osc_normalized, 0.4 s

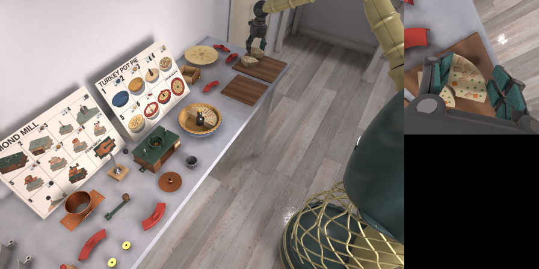R 871 -485 919, 0 0 -100, -70 -72 0, 71. Base. Camera 314 902 1822, 37 -55 -75, -83 -56 0

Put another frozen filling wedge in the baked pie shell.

[0.004, 0.051, 0.192, 0.002, -0.002, 0.028, -0.18, 0.000, 0.000, 0.000]
